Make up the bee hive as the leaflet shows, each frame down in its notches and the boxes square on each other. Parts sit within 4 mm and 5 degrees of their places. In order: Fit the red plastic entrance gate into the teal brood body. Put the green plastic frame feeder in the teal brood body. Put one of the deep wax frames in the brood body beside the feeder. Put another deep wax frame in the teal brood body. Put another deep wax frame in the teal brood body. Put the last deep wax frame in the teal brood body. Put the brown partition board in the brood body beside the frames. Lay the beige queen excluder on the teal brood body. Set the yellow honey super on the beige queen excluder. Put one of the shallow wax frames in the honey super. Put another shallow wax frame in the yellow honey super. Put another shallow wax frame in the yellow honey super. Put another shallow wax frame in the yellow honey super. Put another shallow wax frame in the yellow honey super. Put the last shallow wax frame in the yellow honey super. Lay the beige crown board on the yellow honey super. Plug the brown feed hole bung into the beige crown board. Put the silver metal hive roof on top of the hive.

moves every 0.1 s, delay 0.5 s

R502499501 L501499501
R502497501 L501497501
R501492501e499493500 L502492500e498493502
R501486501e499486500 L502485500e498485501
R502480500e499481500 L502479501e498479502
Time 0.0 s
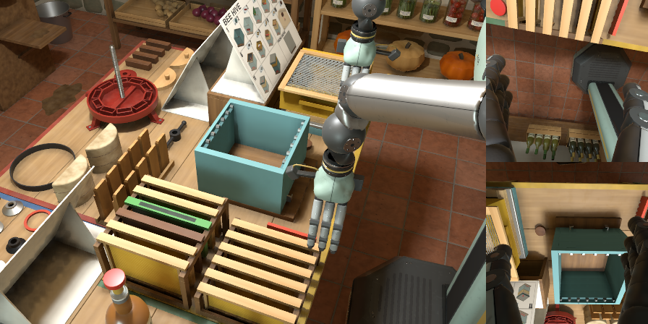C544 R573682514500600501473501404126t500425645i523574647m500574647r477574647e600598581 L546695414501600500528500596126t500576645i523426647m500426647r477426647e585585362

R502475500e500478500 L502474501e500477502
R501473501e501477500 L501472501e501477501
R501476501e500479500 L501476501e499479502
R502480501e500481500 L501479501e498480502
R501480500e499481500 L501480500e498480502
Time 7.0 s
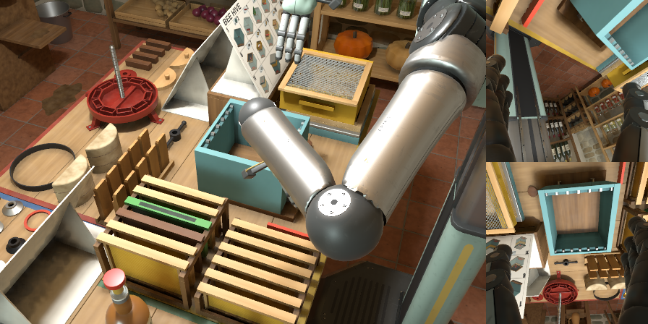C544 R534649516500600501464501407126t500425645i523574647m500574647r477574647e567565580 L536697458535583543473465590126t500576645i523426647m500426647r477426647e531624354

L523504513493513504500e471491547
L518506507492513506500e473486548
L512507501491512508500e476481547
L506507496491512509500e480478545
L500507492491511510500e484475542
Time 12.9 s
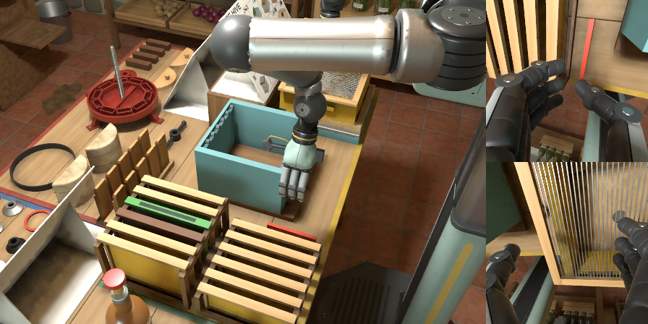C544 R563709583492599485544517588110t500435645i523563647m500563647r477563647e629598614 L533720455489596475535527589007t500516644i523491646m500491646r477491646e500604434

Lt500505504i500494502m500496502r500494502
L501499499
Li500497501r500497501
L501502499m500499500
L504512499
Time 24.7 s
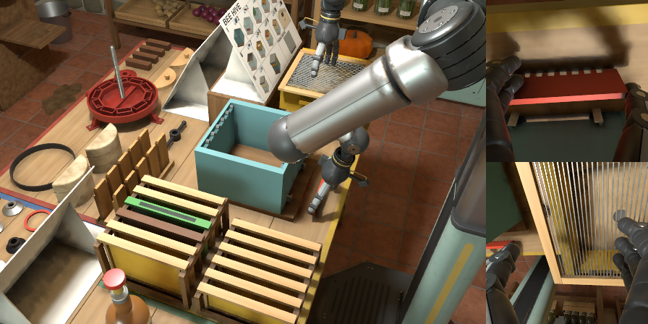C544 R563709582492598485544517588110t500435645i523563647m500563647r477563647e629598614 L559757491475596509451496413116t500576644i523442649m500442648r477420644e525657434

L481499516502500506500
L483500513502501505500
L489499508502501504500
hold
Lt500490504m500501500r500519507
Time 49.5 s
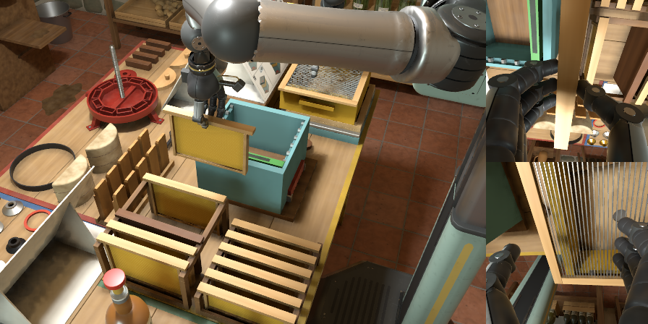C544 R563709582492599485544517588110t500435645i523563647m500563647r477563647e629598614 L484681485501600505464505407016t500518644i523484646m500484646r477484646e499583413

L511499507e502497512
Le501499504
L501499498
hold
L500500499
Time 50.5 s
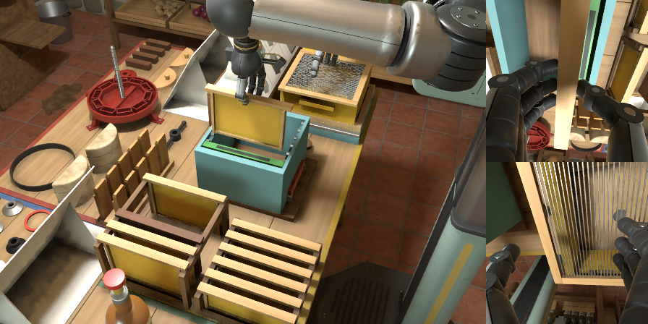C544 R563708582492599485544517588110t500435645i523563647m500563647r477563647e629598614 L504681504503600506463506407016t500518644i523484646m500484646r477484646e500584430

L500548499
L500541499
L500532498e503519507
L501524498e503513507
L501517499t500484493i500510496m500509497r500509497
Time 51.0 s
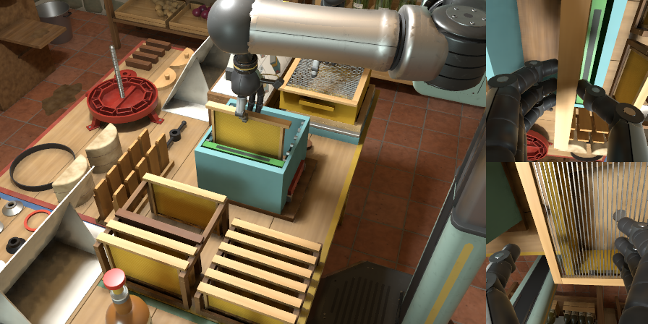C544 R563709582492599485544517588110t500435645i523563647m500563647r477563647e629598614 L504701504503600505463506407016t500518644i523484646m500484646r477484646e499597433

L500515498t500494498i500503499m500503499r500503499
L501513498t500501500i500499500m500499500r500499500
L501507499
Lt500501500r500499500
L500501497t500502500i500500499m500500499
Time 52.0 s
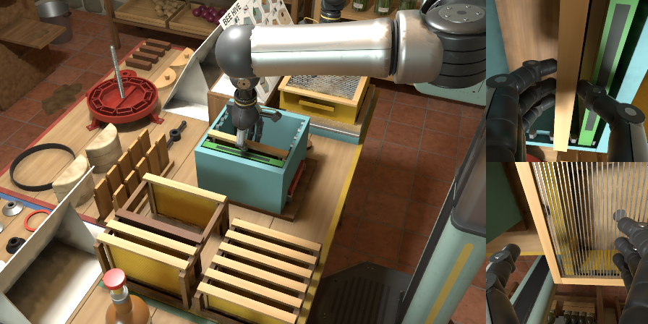C544 R563709582492598485544517588110t500435645i523563647m500563647r477563647e629598614 L504722505503600505463506407019t500518644i523481647m500481646r477481646e501609437

L491478489m500501500
L482482482t500501500i500499500m500499500r500499500
L470490473m500499500e495490481
L460497465i500499500e496490477
L455500460
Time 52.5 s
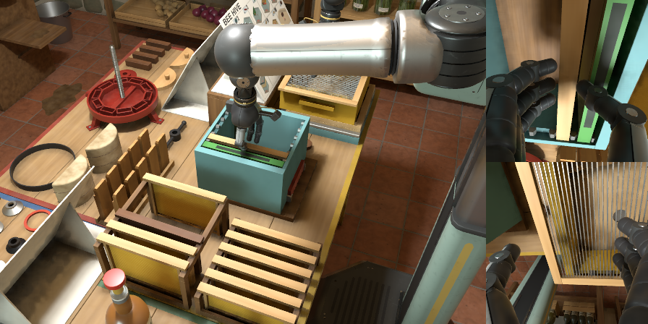C544 R563709582492598485544517588110t500435645i523563647m500563647r477563647e629598614 L503718504503600505463506407025t500522644i523480647m500480646r477480647e501607436

L453500459t500500501
L454501459
L456501460500501501500
L461502465
L469505472m500499500
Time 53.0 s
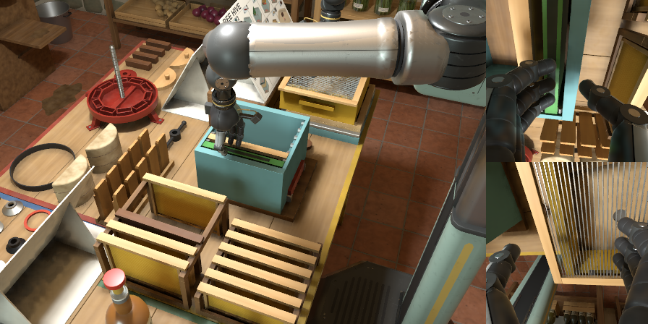C544 R563708582492598485544517588110t500435645i523563647m500563647r477563647e629598614 L485714489503600505463506407026t500523644i523479647m500479646r477479647e498601423

L482511482
L491515491
L497510497
hold
hold
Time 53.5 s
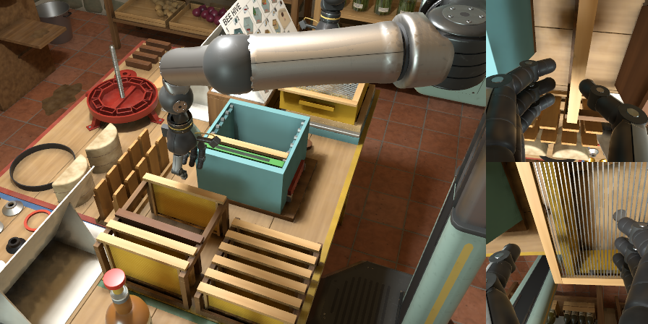C544 R563709582492599485544517588110t500435645i523563647m500563647r477563647e629598614 L462715469503600506462506408027t500523645i523479647m500479646r477479647e498602415

hold
hold
L502507501e500503509
L504515504500499500500
L504516504
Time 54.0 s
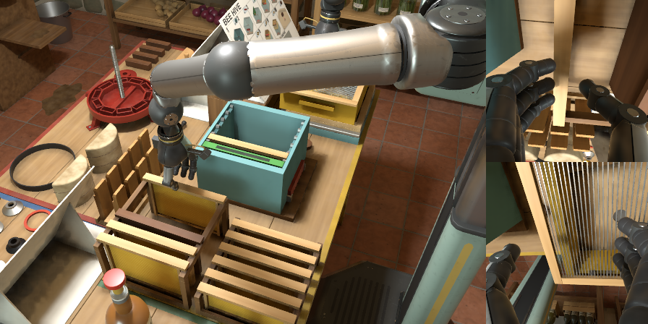C544 R563709582492599485544517588110t500435645i523563647m500563647r477563647e629598614 L460720467503600505462506408027t500523645i523479647m500478646r477479647e498605415

L503514502
L502512501
L502510499t500498500i500502500m500501500r500502500
L501506498t500494500i500505500m500505500r500505500
hold
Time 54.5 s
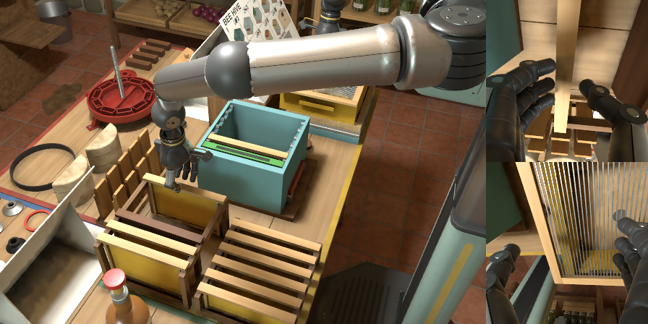C544 R563709582492599485544517588110t500435645i523563647m500563647r477563647e629598614 L460725469503600505463506407027t500523645i523479647m500478646r477479647e499608419

L501500499t500494500i500505500m500505500r500505500
Lt500499500i500501500m500501500r500501500
Lt500490496i500505498m500504499r500505498
Lt500482492i500509496m500508497r500509496
Lt500480491i500510496m500509497r500510496
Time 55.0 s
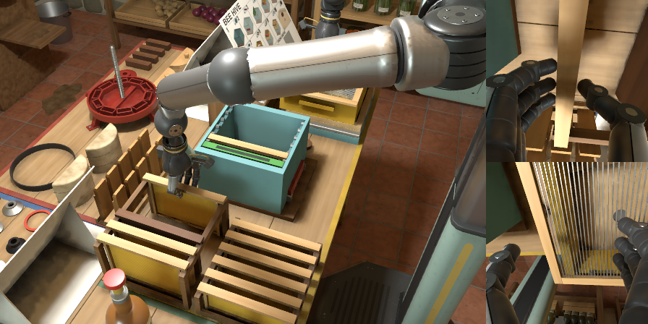C544 R563709582492599485544517588110t500435645i523563647m500563647r477563647e629598614 L461730469502600505463506407020t500519646i523482647m500482647r477482647e499611420

Lt500482492
L501494499t500481492i500510497m500509497r500510497
L501486499
L501474499
L501460498
L501448499
L501441499e498464489
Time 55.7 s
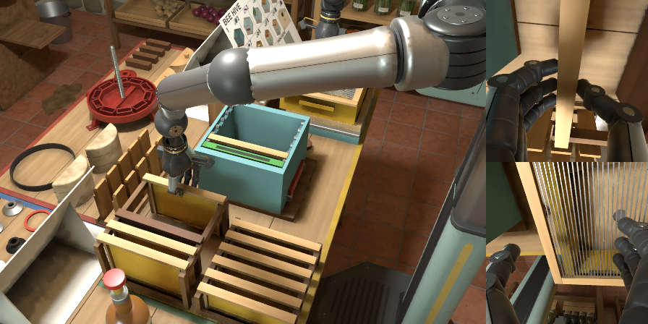C544 R563709582492599485544517588110t500435645i523563647m500563647r477563647e629598614 L461730469503600505463506407017t500518645i523483646m500483646r477483646e499611420

L502440499e500463490
L502439499e502466491
L506447503e503470496
L513460510
L523474520
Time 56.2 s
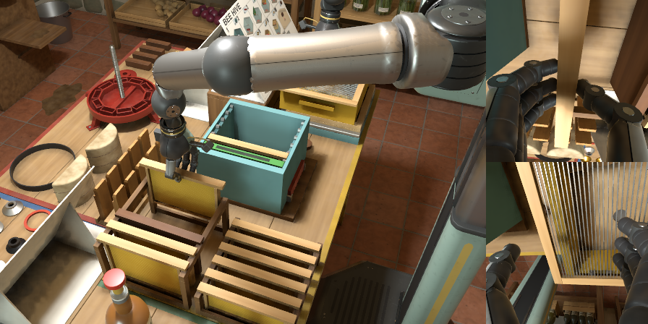C544 R563709582492599485544517588110t500435645i523563647m500563647r477563647e629598614 L461706469502600506463506407017t500518645i523483647m500483646r477483647e498596412

L534487531
L542496538
L545500540t500483493
L546500541e500501531
L546500540e501502533
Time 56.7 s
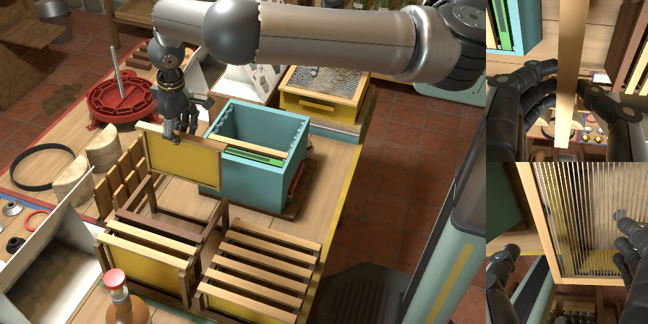C544 R563708582492599485544517588110t500435645i523563647m500563647r477563647e629598614 L466681474502600505463506407017t500518645i523483647m500483646r477483647e499582410

L545500540e503502537
L543500538
L536499532501500499500
L526500521
L515499511
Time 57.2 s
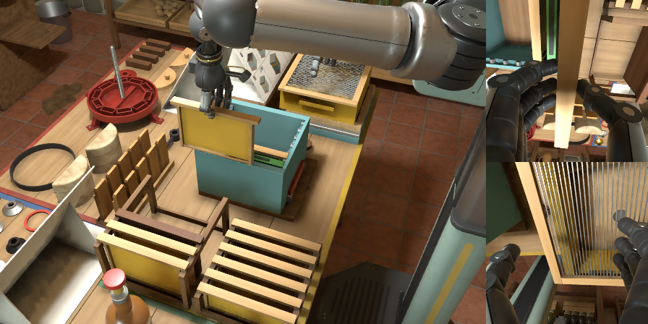C544 R563709582492599485544517588110t500435645i523563647m500563647r477563647e629598614 L488681494502600505463505407017t500518645i523483647m500483646r477483647e499582424

L506499502
L502499499
hold
hold
L500509499
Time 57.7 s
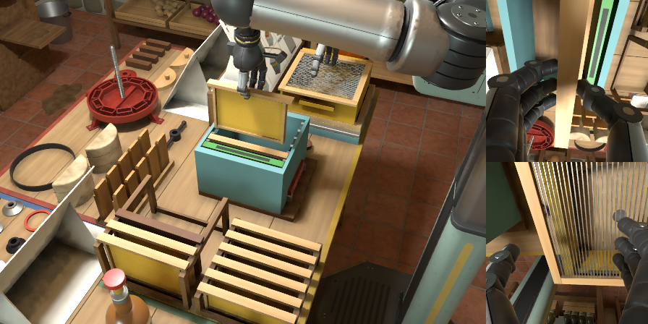C544 R563709582492598485544517588110t500435645i523563647m500563647r477563647e629598614 L507681512503600505463506407017t500518645i523483647m500483646r477483647e501584438

L500521499
L500534498500500501500
L499543498e500524508
L500548498e502527510
L500548499e503529511
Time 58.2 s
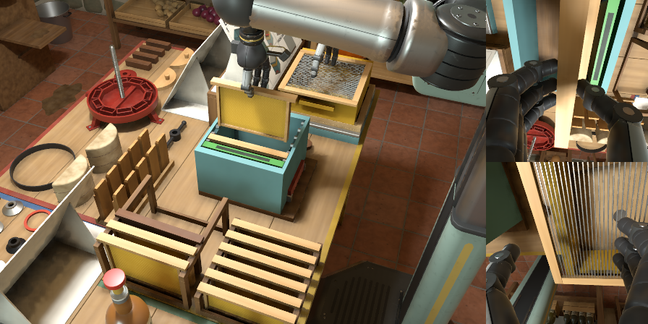C544 R563709582492599485544517588110t500435645i523563647m500563647r477563647e629598614 L507681512503600506463506407017t500518645i523483647m500483646r477483647e501585439

L500540499
L501533498
L500525498
L500518498t500487495i500508498m500507498r500508498
L501514499t500496498i500503499m500502499r500503499
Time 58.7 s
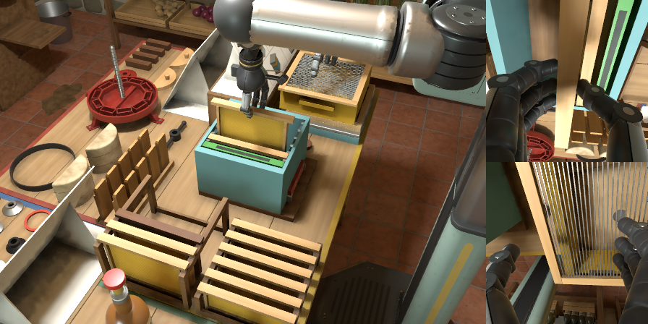C544 R563709582492599485544517588110t500435645i523563647m500563647r477563647e629598614 L507704512502600505463506407017t500518645i523483647m500483646r477483647e502598443

L501513499t500501500i500499500m500499500r500499500
L501508499
Lt500501500i500499500m500499500r500499500
hold
Lt500504500i500497499m500497499r500498499
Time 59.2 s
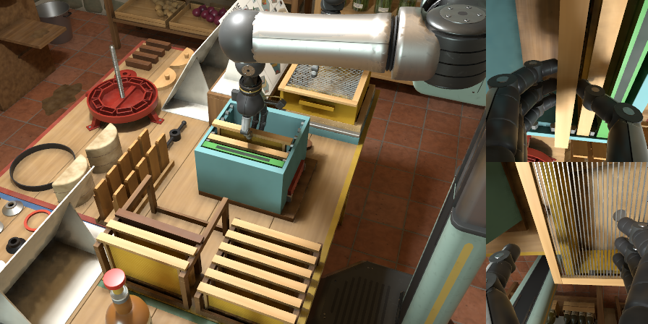C544 R563709582492599485544517588110t500435645i523563647m500563647r477563647e629598614 L507719512502600506463506407017t500518645i523483647m500483646r477483647e503608445

Lt500505500r500497499
L500500497t500506501m500498500
Lt500507501i500499500r500499500
L499493496t500508502m500501501
L499484495t500508502m500501500
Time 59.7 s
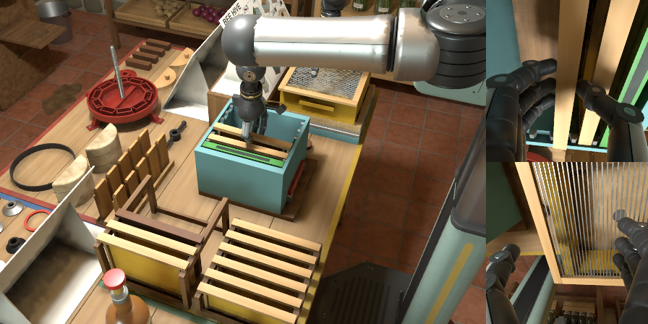C544 R563709582492598485544517588110t500435645i523563647m500563647r477563647e629598614 L507722513502600506463506407020t500518644i523480647m500480646r477480647e504609446

L495479490t500507502
L489480482t500502500
L480487469t500498500e492484474
L471494457
L466499451m500499500
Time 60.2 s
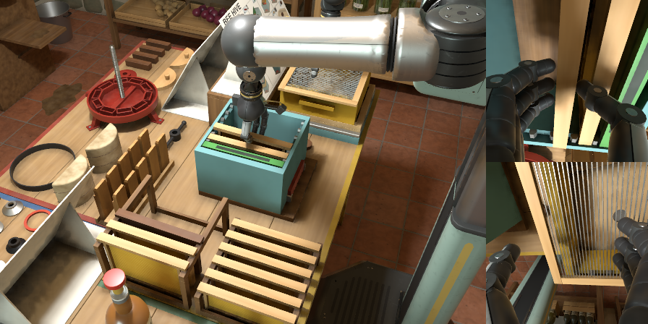C544 R563709582492598485544517588110t500435645i523563647m500563647r477563647e629598614 L507720513502600506463506407025t500522644i523478646m500479647r477478646e503607444

L465500448
L464500446
L464500447e498493466
L465500448
L465499448
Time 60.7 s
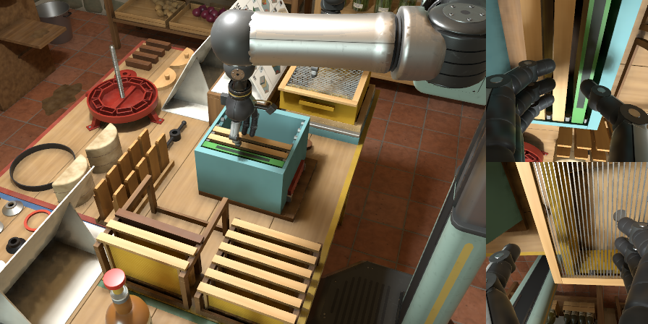C544 R563709582492599485544517588110t500435645i523563647m500563647r477563647e629598614 L494714495502600506463506407027t500524645i523478646m500479646r477478646e499601428

L465499448
L464500447
L464500447e503506479
L465500448e504507483
L465501447499500500500e504512488
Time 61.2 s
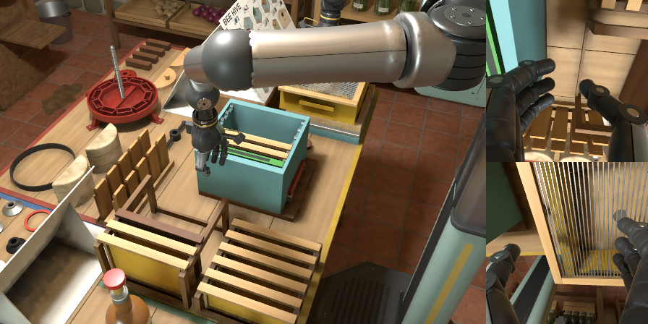C544 R563708582492599485544517588110t500435645i523563647m500563647r477563647e629598614 L474714466502600506463506407027t500523645i523478646m500478646r477478646e499598406

L464500448e503510495
Re498500500 L469501453e500507503
L473501461e500511507
L482508472e499517511
L491516484
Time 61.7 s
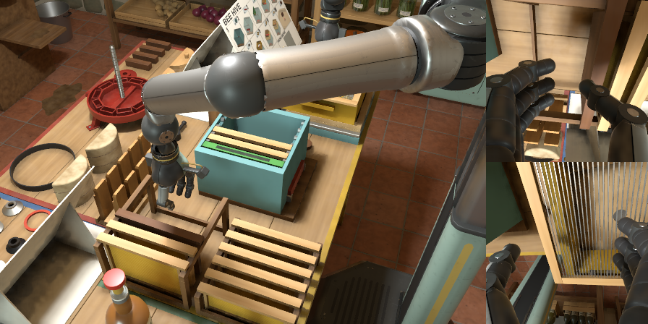C544 R563709582492599485544517588110t500435645i523563647m500563647r477563647e629598614 L453714437503600506463506407027t500523645i523478646m500478646r477478646e501600394

L497513494
hold
L501500499
L502499499500500501500
hold
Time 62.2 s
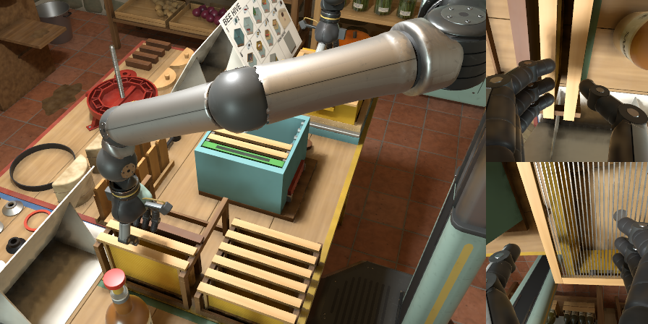C544 R563709582492599485544517588110t500435645i523563647m500563647r477563647e629598614 L441717419503600505463506407027t500523645i523478646m500478646r477478646e501607396

hold
L501499500
hold
hold
L502499500
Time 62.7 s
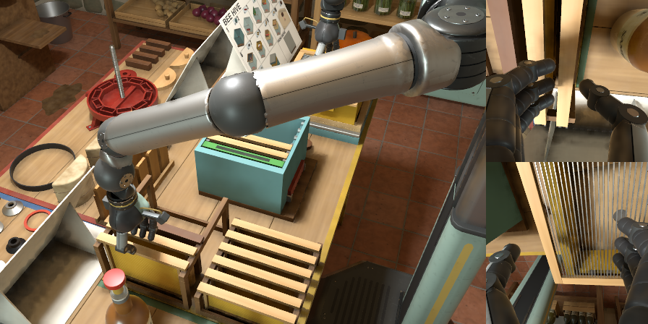C544 R563708582492599485544517588110t500435645i523563647m500563647r477563647e629598614 L440720418502600505463506407027t500523645i523478646m500478646r477478646e501608396

L502499500
hold
hold
L502507500
L502514500
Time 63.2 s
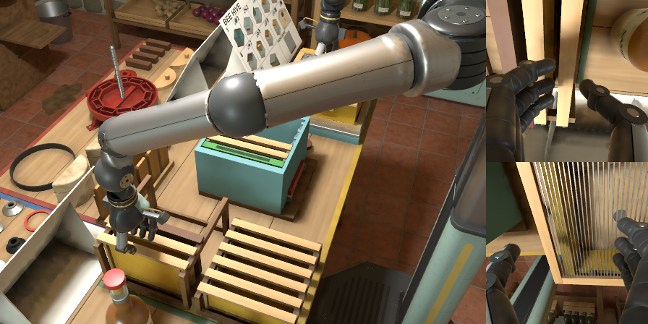C544 R563708582492599485544517588110t500435645i523563647m500563647r477563647e629598614 L440720419502600505463506407027t500523645i523478646m500478646r477478646e501608397

L502516500
L501515499500500500500
L502513499
L502509499t500498500i500501500m500501500r500501500
L502504500t500495500i500504500m500504500r500504500
L502502500
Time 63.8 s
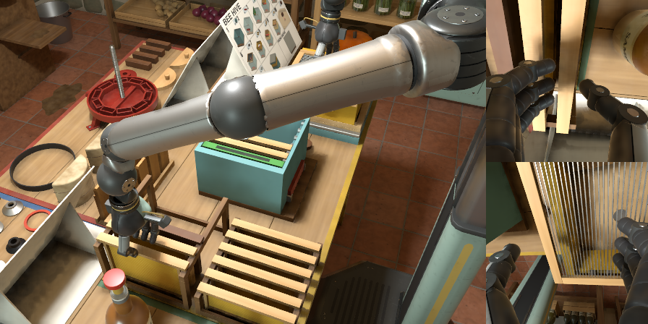C544 R563709582492599485544517588110t500435645i523563647m500563647r477563647e629598614 L440725419502600505463506407027t500523645i523478646m500478646r477478646e501612399

Lt500495499i500504500m500504500r500504500
Lt500496499i500501500m500504500r500504500
Lt500499499i500499500m500499500r500499500
Lt500490497i500504499m500504499r500504499
L501498499t500481492i500509497m500509497r500509497
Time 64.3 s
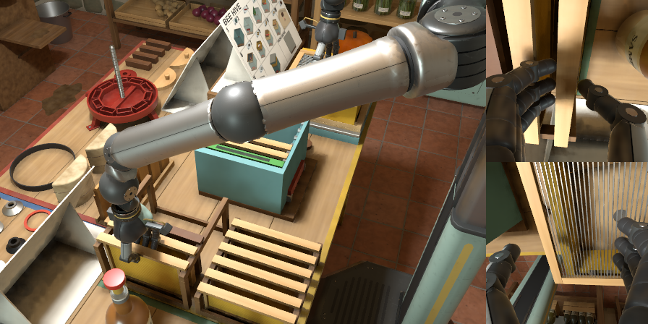C544 R563708582492599485544517588110t500435645i523563647m500563647r477563647e629598614 L440730419503600505463506407021t500520645i523481646m500481646r477481646e502615402

L501490499t500475488i500513495m500513495r500513495
L501479499t500477489
L502464500i500513496
L503452499t500479490
L502442499
L502438500
L502436501e503464491
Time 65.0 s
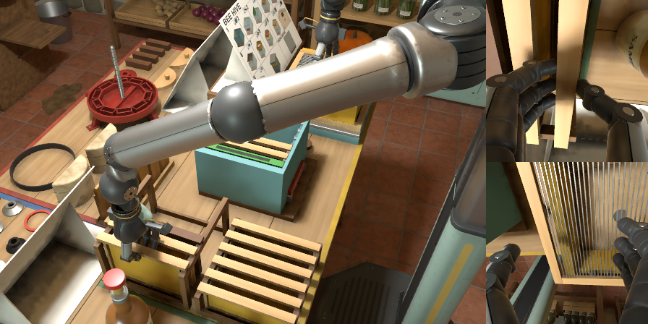C544 R563709582492599485544517588110t500435645i523563647m500563647r477563647e629598614 L440727419503600505463506407016t500517644i523483646m500483646r477483646e501612399

L504441503500500499500e503466494
L509453511
L517470522
L526484536
L532494546t500480491i500512496m500512496r500512496
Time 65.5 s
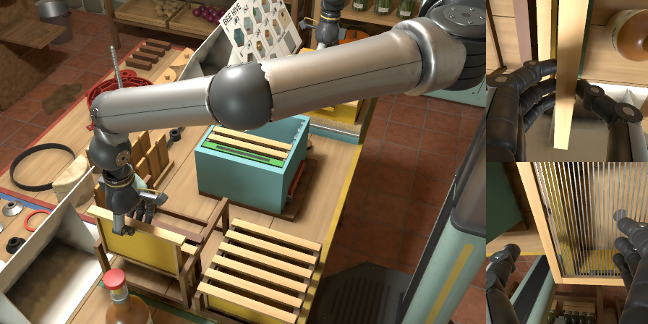C544 R563708582492599485544517588110t500435645i523563647m500563647r477563647e629598614 L440699419502600505463506407016t500517644i523483646m500483646r477483646e503593388

L535499551
L537499553e494499517
L538499553e493498521
L538499553e492500526
L536500551e492502529
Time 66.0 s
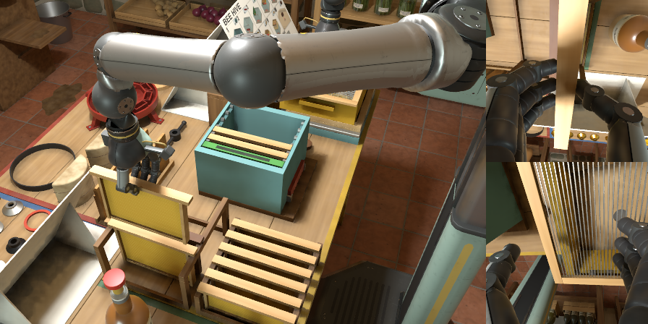C544 R563708582492599485544517588110t500435645i523563647m500563647r477563647e629598614 L451680434502600505463506407016t500517644i523483646m500483646r477483646e505585386

L537499553e493496534
L536499552e494492539
L536499551e495496541
L537499552e496502543
L537500551e499502546
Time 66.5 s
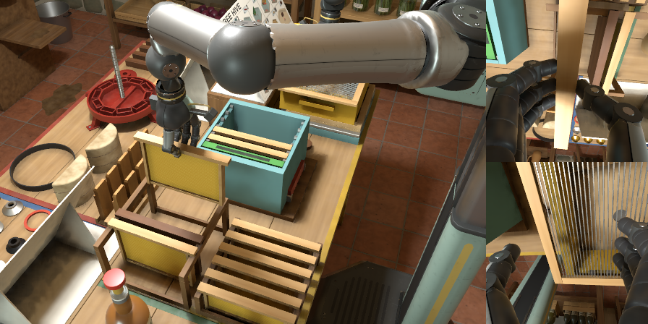C544 R563709582492599485544517588110t500435645i523563647m500563647r477563647e629598614 L469681460502600505463505407016t500517644i523483646m500483646r477483646e501585397

L537500552
L537499551
L536499549
L532499545
L525499534
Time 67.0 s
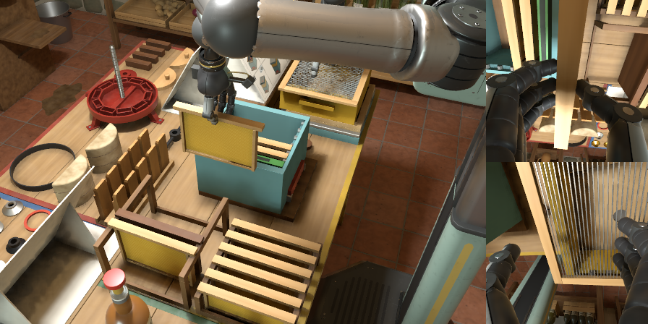C544 R563709582492598485544517588110t500435645i523563647m500563647r477563647e629598614 L489681490502600505463505407016t500517644i523483646m500483646r477483646e499583420

L517499521
L508499509e504498511
hold
hold
hold
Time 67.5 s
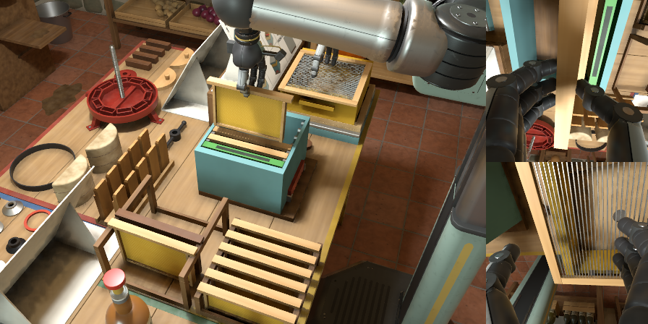C544 R563709582492598485544517588110t500435645i523563647m500563647r477563647e629598614 L508681517503600505463505407016t500517644i523483646m500483646r477483646e503586445

hold
hold
L501499498t500481492i500512495r500511496
hold
L500499497
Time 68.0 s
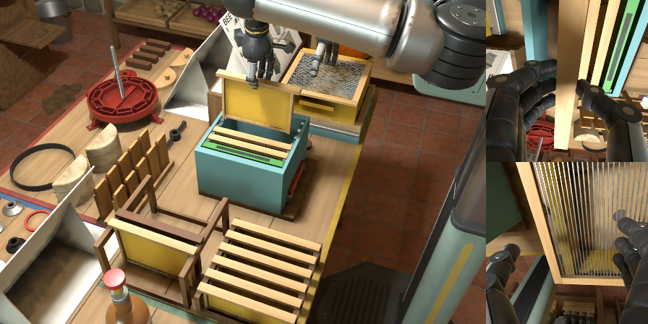C544 R563708582492599485544517588110t500435645i523563647m500563647r477563647e629598614 L510681521503600505463506407016t500517644i523483646m500483646r477483646e504585447

hold
hold
hold
L501509499
L501520498
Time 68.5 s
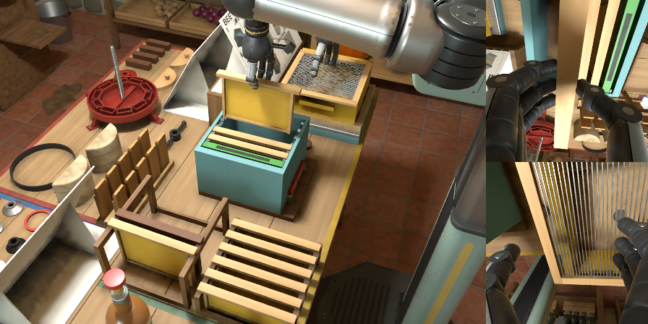C544 R563709582492598485544517588110t500435645i523563647m500563647r477563647e629598614 L511681521503600505463506407016t500517644i523483646m500483646r477483646e504585447

L500533498
L500543499
L501548498
L501548498e504530510
L501542498500499500500e506524508
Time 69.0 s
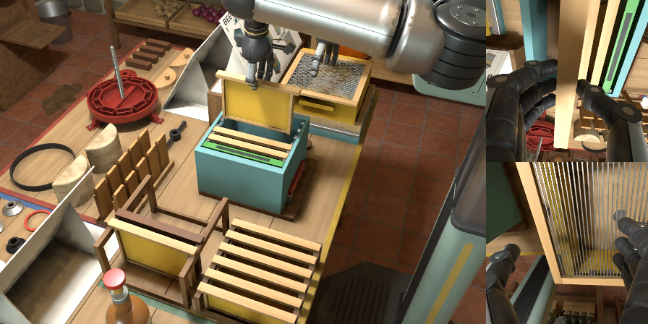C544 R563709582492598485544517588110t500435645i523563647m500563647r477563647e629598614 L510686521503600505463505407016t500517644i523483646m500483646r477483646e504588448

L501533498
L501525498
L500518498t500486494i500509497m500509497r500508497
L500514498t500495498i500503499m500503499r500503499
L501512498t500501500i500499500m500499500r500499500
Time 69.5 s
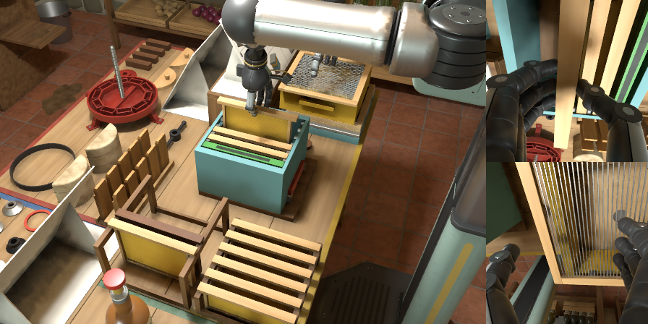C544 R563709582492599485544517588110t500435645i523563647m500563647r477563647e629598614 L510710521503600504463505407016t500517644i523483646m500483646r477483646e505603452

L501506499
L500502498t500501500m500499500r500499500
Lt500502500i500500499
Lt500504501i500498500m500498500r500498500
L500500497t500504501
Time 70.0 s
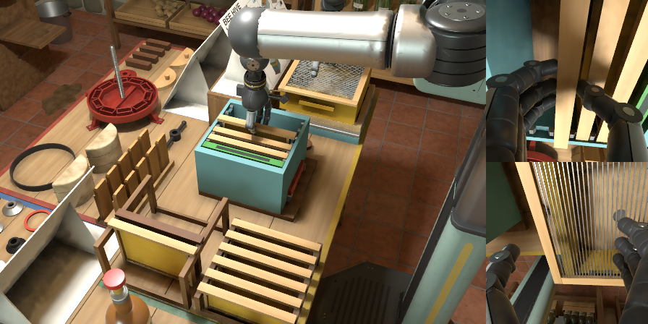C544 R563709582492599485544517588110t500435645i523563647m500563647r477563647e629597614 L510721521503600505463505407018t500518644i523483646m500482646r477482646e507610454

Lt500505501
Lt500506501
L500494497t500507501i500501500m500501500r500501500
L499484496t500507501
L495479490t500507501
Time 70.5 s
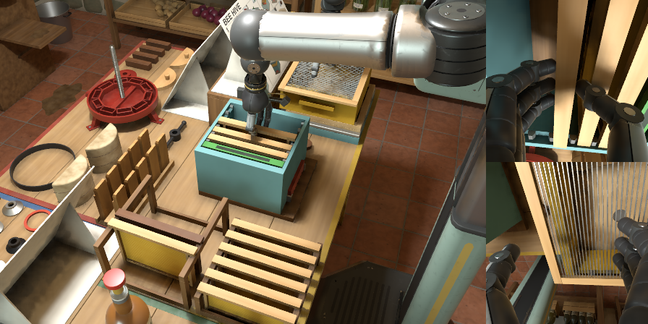C544 R563709582492598485544517588110t500435645i523563647m500563647r477563647e629597614 L511722521503600505463505407021t500518644i523480646m500479647r477479647e507611454

L489480482t500502500m500499500
L481487470i500499500m500499500r500499500
L472494459t500499500
L466499451e489492458
L465500449e491491460
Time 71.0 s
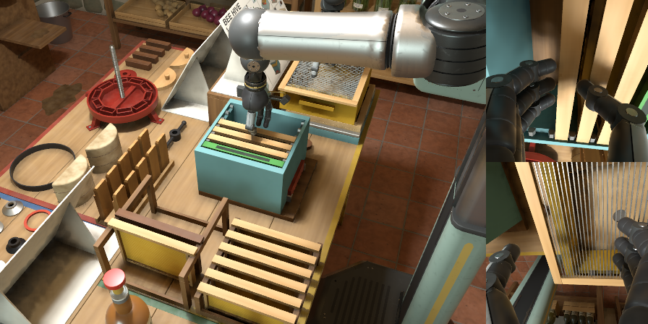C544 R563709582492598485544517588110t500435645i523563647m500563647r477563647e629597614 L510718520503600505463505407026t500523645i523480646m500480647r477479646e506607451

L464500447e493493460
L465500447e496494460
L464498448e498493464
L465500448e500496467
L464500448e502497469
